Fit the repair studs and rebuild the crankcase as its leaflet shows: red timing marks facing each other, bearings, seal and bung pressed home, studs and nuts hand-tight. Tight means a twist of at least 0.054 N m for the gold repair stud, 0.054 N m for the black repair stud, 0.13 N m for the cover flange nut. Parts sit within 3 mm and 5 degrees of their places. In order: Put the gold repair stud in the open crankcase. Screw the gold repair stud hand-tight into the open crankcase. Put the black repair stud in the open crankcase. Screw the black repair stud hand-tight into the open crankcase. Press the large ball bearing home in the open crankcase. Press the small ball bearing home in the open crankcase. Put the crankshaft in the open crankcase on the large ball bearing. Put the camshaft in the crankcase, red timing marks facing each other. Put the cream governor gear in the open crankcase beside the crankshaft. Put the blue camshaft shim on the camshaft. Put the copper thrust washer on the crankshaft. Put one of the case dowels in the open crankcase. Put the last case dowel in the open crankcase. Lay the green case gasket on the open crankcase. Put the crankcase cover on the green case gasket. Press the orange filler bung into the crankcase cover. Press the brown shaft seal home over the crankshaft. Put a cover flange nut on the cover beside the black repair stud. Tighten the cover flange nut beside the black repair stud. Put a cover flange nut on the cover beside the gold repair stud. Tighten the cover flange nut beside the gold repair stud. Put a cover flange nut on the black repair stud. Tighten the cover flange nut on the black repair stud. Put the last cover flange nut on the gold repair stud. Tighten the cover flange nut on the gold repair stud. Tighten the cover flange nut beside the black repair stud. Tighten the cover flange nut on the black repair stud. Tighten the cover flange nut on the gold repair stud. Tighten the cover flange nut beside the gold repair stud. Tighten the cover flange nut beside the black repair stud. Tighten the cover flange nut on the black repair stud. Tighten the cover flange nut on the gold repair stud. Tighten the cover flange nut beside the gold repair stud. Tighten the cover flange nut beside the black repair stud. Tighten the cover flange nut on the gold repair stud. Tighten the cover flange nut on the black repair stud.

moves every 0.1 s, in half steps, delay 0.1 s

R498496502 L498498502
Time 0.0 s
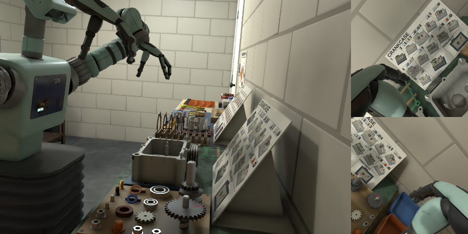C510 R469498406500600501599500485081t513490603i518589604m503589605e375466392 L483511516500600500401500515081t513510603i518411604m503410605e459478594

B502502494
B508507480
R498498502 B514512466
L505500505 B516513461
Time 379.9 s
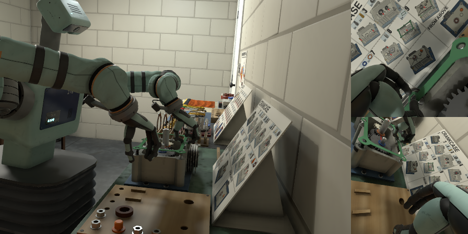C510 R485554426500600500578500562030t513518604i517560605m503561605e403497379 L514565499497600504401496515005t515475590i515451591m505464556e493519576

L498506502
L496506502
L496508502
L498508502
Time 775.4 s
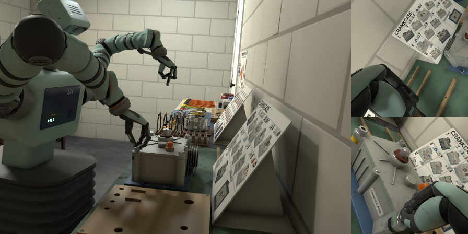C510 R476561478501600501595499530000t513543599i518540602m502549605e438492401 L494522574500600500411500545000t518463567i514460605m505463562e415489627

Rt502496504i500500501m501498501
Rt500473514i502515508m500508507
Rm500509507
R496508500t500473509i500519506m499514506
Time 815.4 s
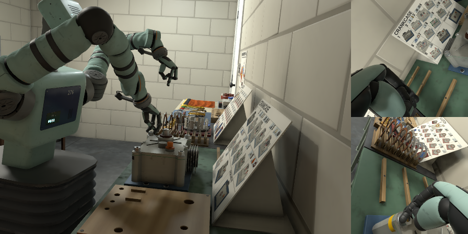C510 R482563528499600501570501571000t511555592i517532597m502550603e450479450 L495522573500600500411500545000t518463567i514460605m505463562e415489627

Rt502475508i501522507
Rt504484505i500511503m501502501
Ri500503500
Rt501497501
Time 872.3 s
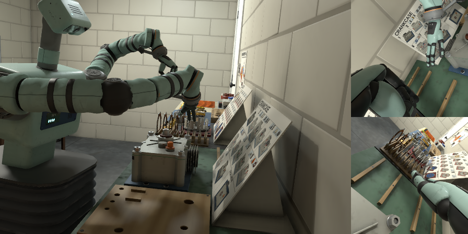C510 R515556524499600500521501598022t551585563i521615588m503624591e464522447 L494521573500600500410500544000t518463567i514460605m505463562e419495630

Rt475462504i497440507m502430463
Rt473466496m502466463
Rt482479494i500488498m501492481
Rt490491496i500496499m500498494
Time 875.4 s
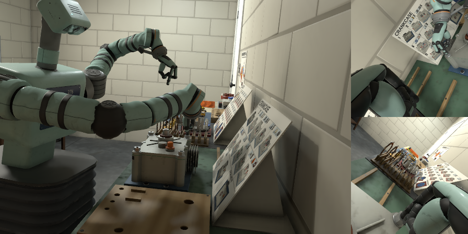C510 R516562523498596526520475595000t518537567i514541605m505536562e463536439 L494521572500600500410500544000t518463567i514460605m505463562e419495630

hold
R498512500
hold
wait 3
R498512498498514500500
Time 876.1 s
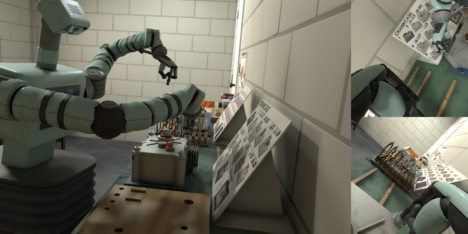C510 R516562523498596526520475595000t518537567i514541605m505536562e463536439 L494521572500600500410500544000t518463567i514460605m505463562e419495630

R496512498498528500500
R496506498500534500500i500499500
R496504498500534500500
R496506498498534500500
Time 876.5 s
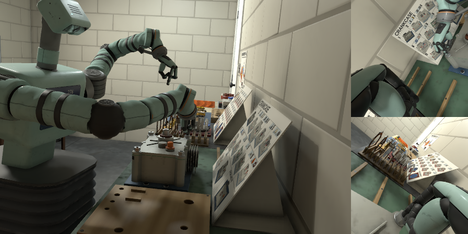C510 R516563523503596526539475588000t518537567i514541605m505536562e462534434 L494521572500600500410500544000t518463567i514460605m505463562e419495630

R496506498498534500500i500498499
R496506498500534502500
R496508498500534502500e500474496
R496508500500534500500i501495498
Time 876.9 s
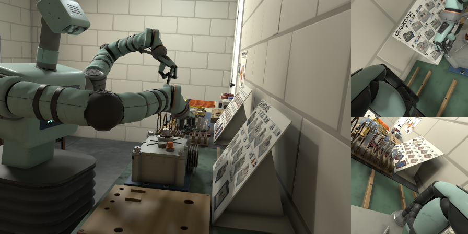C510 R515563523510596524561475575000t518537567i514543605m505536562e462529430 L494521573500600500410500544000t518463567i514460605m505463562e419495630

R496504500498534500500i501493498
R496504498498532502500
R496504500500530500500
R496504498500520500500i501496498
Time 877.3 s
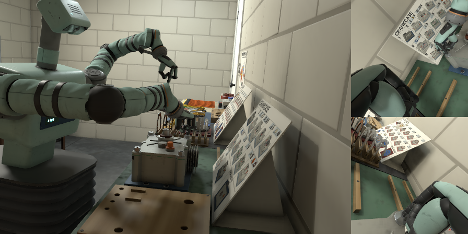C510 R515563523515597521578475558000t518537567i514541605m505536562e462525431 L494521573500600500410500544000t518463567i514460605m505463562e419495630

R496504498i501496499
hold
hold
Ri500495498
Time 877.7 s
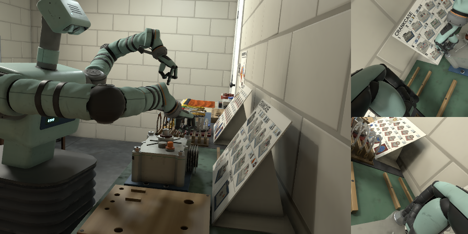C510 R515563523517596520581475553000t518537567i515542605m505536562e462525432 L494521572500600500410500544000t518463567i514460605m505463562e419495630

Ri500495498
Ri500494498
R498496498i501494498
R498484498
R498476498500488500500
R496474496500472500500
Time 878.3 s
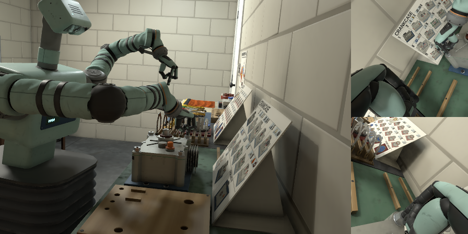C510 R516562523516597520580476555000t518537567i514540605m505536562e462524432 L495521573500600500410500544000t518463567i514460605m505463562e419495630

R496480494500460500500i500498499
R498490496500452500500i500501500
R502494496500450500500
R504496498500450500500i499504502
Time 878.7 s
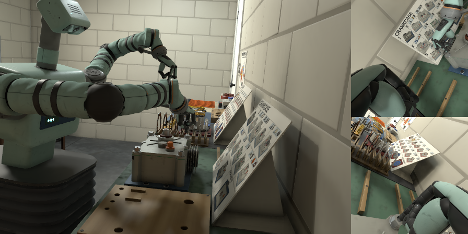C510 R515559523509597524559476577000t518536568i515537603m505536562e462523430 L494521572500600500410500544000t518463567i514460605m505463562e419495630

R502496498500450500500
R498496496502452500500
R496496498502462500500i500501500
R496496498500474500500
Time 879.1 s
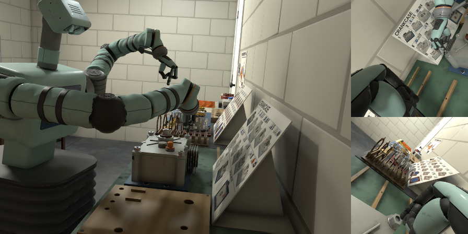C510 R516558522500597526528475593000t518537567i514540605m505536562e463531434 L494521573500600500410500544000t518463567i514460605m505463562e419495630

R496498498500488500500
Ri500498500
hold
hold
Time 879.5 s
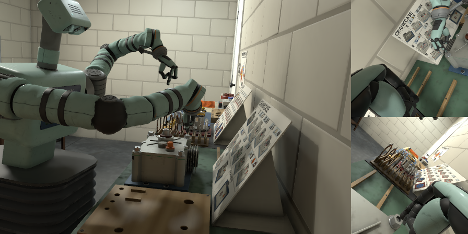C510 R516558522497597526520475595000t518537567i515540604m505536562e463532437 L494521573500600500410500544000t518463567i514460605m505463562e419495630

R496494500496512500500i500501500
R496492502490524503500
R498492502486536503500
R498492502484544503500i500499500
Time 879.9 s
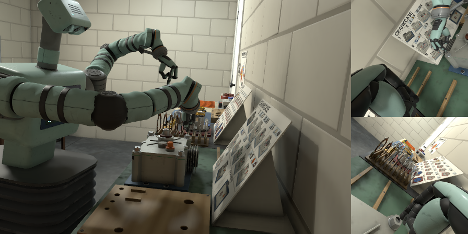C510 R516558523499598521533480592000t518537567i515540604m505536562e463529436 L494521572500600500410500544000t518463567i514460605m505463562e419495630

R496488502484546505500
R496488504484548505500i500499500
R496490502484548503500i500501500
R494490504484544503500
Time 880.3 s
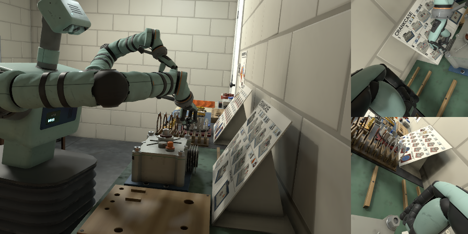C510 R516557523501600509564493577000t518537567i515539604m505536562e463516437 L494521573500600500410500544000t518463567i514460605m505463562e419495630

R496492502488536503500e494450536
R496494500492524503500
R496494500496512502500i500501500
R498496498
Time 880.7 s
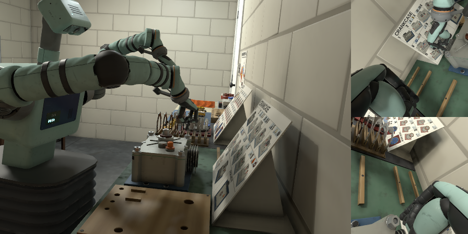C510 R515556524500600501580500560000t518537567i515538604m505536562e462505443 L494521573500600500410500544000t518463567i514460605m505463562e419495630

Ri500501500
Ri499503501
Ri500502501
Rt500501506i499509503
Rt499495523i498524505
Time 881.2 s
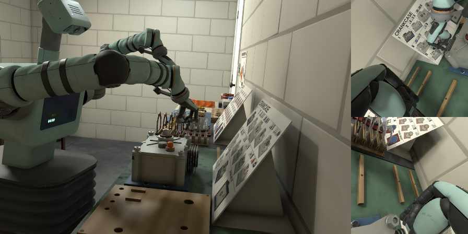C510 R515556524499600501580500559000t518537568i515538604m505536562e462505444 L494521572500600500410500544000t518463567i514460605m505463562e419495630

Rt496475536i497540502
Rt496455530i499542498
Ri500531496
Rt498473501
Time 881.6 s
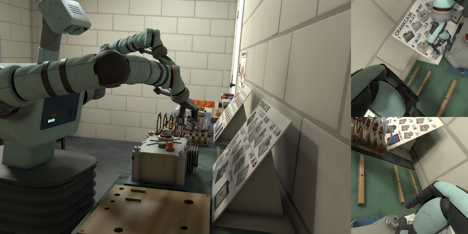C510 R515556524499600501580500559024t515518602i512573608m505536562e462505444 L494521573500600500410500544000t518463567i514460605m505463562e419495630

Rt499488498
hold
hold
hold
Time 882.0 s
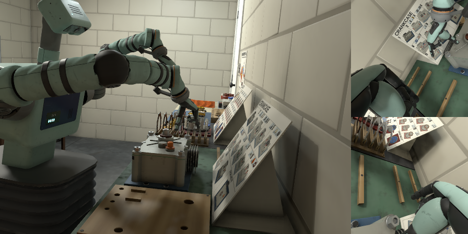C510 R515556524499600501580500559061t513490603i513589604m505536562e462505444 L494521573500600500410500544000t518463567i514460605m505463562e419495630

hold
R496506500t500507501i500492501
R496516500t500513501i500486501
R498522498t500515501i500484501
R498526498t500512500i500486500
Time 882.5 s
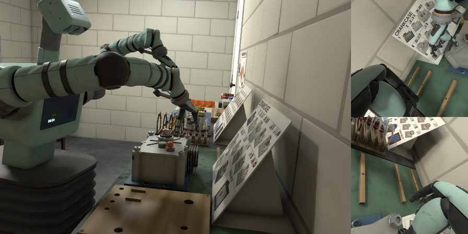C510 R515558524499600501580500559047t513498605i513579605m505536562e462506444 L494521573500600500410500544000t518463567i514460605m505463562e419495630

R496520498t500512500i500486500
R496512498t500513500i500487500
Rt500512500i500493500
Rt500509500i500496500
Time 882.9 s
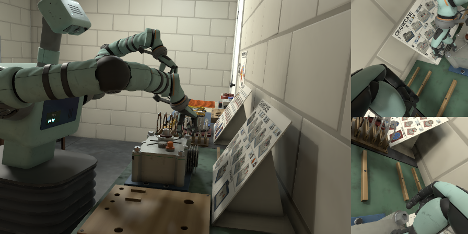C510 R515562524499600501580500559025t513512605i513563605m505536562e462508444 L494521572500600500410500544000t518463567i514460605m505463562e419495630

Rt500501500i500497500
Rt501513497i502482496m500500498
R498498498t500501500i500499500m500501500
R496496498t500508499i500494499m500500499
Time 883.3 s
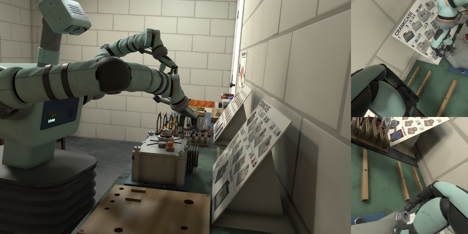C510 R516563524499600501580500559010t513522604i514553604m505536561e462509444 L495521573500600500410500544000t518463567i514460605m505463562e419495630

Rt500509498i500494498m500500497
Rt501513496i501488496m500500497
Rt501512497i501489497m500500497
Rt501510497i501491497m500500497
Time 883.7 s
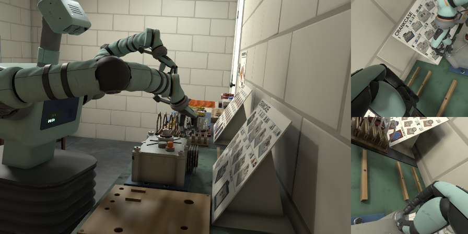C510 R516562524500600501581500559002t514529602i514549603m506537560e462508444 L494521572500600500410500544000t518463567i514460605m505463562e419495630

hold
Ri501492498m500500497
Rt500506498
Rm500500498
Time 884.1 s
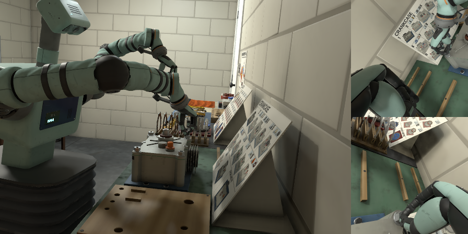C510 R515562523500600501581500559000t514533601i515542601m506538557e462508444 L494521572500600500410500544000t518463567i514460605m505463562e419495630

Rt501508498i501496499m500500498
Rm500500498
Rt502508498i501496499m499500498
Rt502509498i500496499m499500498
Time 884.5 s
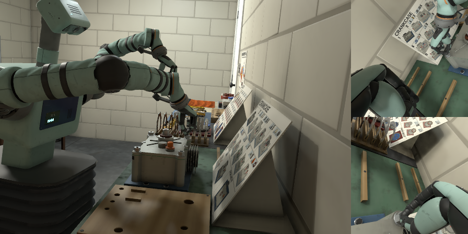C510 R515561524500600501580500559000t512534601i515540601m506538555e462508444 L494521572500600500410500544000t518463567i514460605m505463562e419495630

hold
Ri500496499
Rt504509497i501496498m500500499
Rt503493503i498509504m500499509
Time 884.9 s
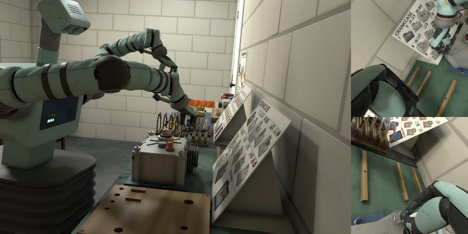C510 R515562523500600501581500559000t509537601i515537601m505538553e462508444 L494521572500600500410500544000t518463567i514460605m505463562e419495630

Rt504495503i498509504
Rt504501501i499503502m500499506
Rt505510497i501496498m500500499
Rt504513495i501492496
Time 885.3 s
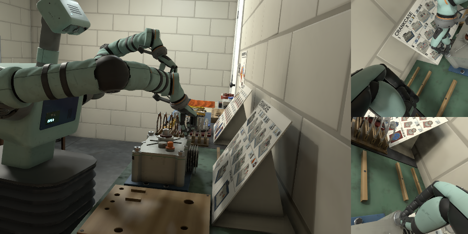C510 R515562524500600501580500559000t510534603i515540603m505536561e462508444 L494521572500600500410500544000t518463567i514460605m505463562e419495630

Rm500500497
Rm500500497
hold
R500504500t504510496i501496498m500500499
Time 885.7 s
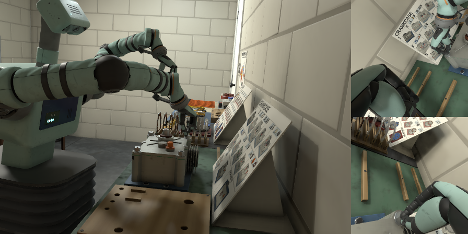C510 R515562523499600501580500559000t510535603i515539602m505536557e462508444 L494521572500600500410500544000t518463567i514460605m505463562e419495630

R498496500t503501499i499504501m500500502
R498492500t503490501i498515503m500499503
Rt503487502i498518503m500500506
Ri498518503
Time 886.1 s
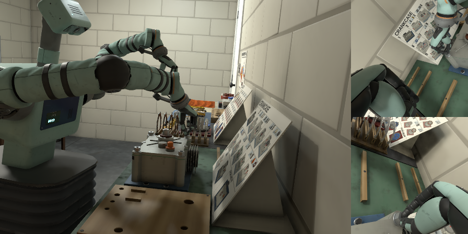C510 R515561523499600501580500559000t511530603i514542602m505536559e462508444 L495521573500600500410500544000t518463567i514460605m505463562e419495630

Ri498518503
Ri498516502
Ri499504501
Rt500498500i500499501
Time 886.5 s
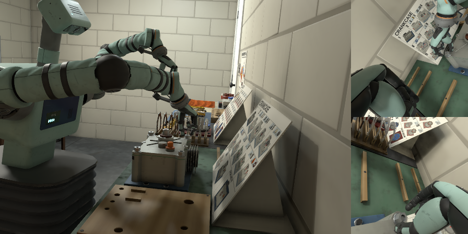C510 R515561524499600501580500559015t512522605i512562605m506536562e462508444 L494521573500600500410500544000t518463567i514460605m505463562e419495630

Rt500492501i501504501m499501508
Rt500481501i500516500m498512529
Rt500473499i503523499m497531540
Rt501475497i502520498m498549533
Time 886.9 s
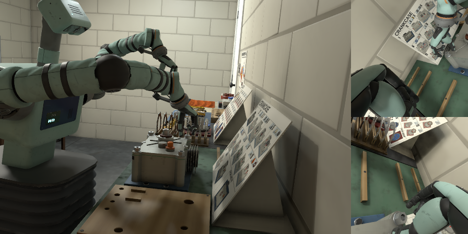C510 R515561524499600501580500559033t512510606i513571607m504539581e462507444 L494521572500600500410500544000t518463567i514460605m505463562e419495630

Ri505514498m499538517
Rm501525502
Rm501512499
Rt500499500
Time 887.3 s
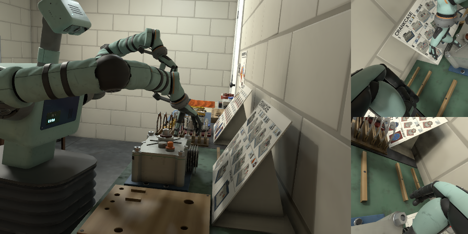C510 R515561524499600501580500559081t513490603i517589604m503584605e462507444 L494521573500600500410500544000t518463567i514460605m505463562e419495630

Rm500504500
hold
R498496498500492500500t500511501i500492501m500493500
R498496498500480500500t500517501i500487501m500487500
R496498498500466500500i500486501m500488500
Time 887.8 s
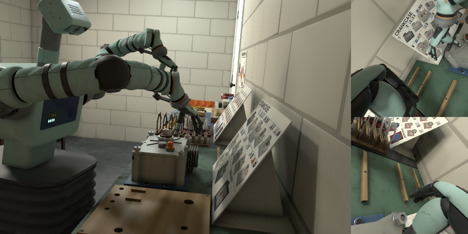C510 R515561524499600500579500561081t513491604i518587605m503588605e462508444 L494521573500600500410500544000t518463567i514460605m505463562e419495630

R496498496500454500500t500513500i500489500m500488500
R496496496500446500500t500513500i500489500m500488500
R496496498500444500500t500513500i500489500m500488500
R496496498500446500500t500512500i500489500m500488500
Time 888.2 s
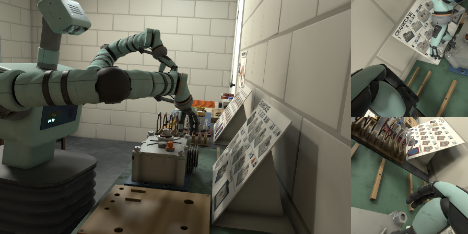C510 R515561523499600500555501584050t513510604i518571606m503573605e463516442 L494521572500600500410500544000t518463567i514460605m505463562e419495630

R496496498502446500500t500503500m500489500
R496500498502450500500t500502500i500494500m500495500
R496504498500460500500t500502500i500496500m500495500
R496506498500476498500
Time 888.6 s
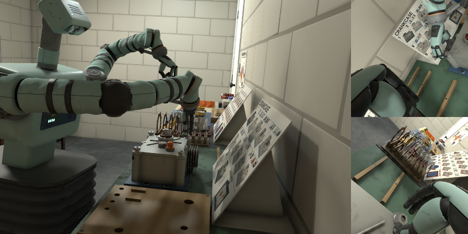C510 R515561523499600500517500599029t513518604i518560606m503559605e464523446 L494521573500600500410500544000t518463567i514460605m505463562e419495630

R496508498500490498500t500508498i500493498m500496499
R496508498t500501500i500499500m500499500
Rt500506499i500496499m500498500
Rt500498501i500503501m500501501
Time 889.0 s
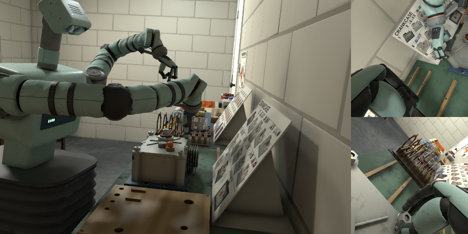C510 R514563523499600500505500600019t513524604i518554605m503556605e464526449 L494521573500600500410500544000t518463567i514460605m505463562e419495630

Rm500501500
hold
R498498498i500501500
R500498500500498500500
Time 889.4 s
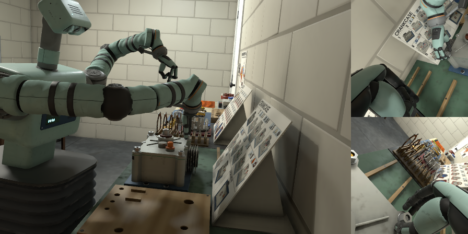C510 R514563523499600500505500600022t513522604i518557606m503557605e464526449 L494521573500600500410500544000t518463567i514460605m505463562e419495630

R500498500
hold
hold
R496498498500502500500t500503500i500497500m500498500
R496498496500508500500t500505500i500495500m500495500
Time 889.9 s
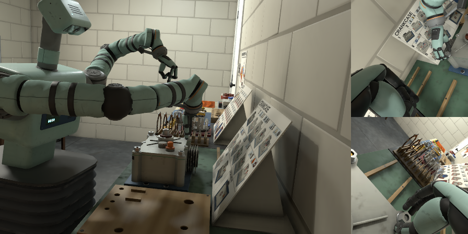C510 R515563524499600500504500600023t513522605i518557605m503557605e464526450 L494521573500600500410500544000t518463567i514460605m505463562e419495630

R498498498500532500500i500495500
R498498498500558500500t500505500i500495500m500495500e499472462
R498498498500572500500t500504500i500494500m500495500
R496498500500574500500t500505500m500495500
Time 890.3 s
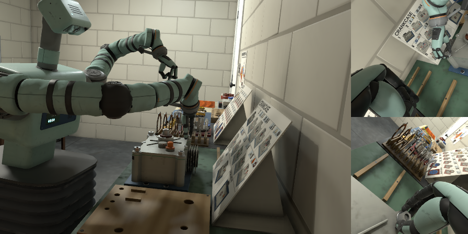C510 R515563524499600499529501596014t513526605i518553606m503553605e464523445 L494521572500600500410500544000t518463567i514460605m505463562e419495630

R496498500502574498500t500501499i500498499m500499499
R498498498502570498500t501517494i499489496m500493497
R500498496500544500500t503530485i498480490m501488494
R498498496t505536479i498474487m501484493
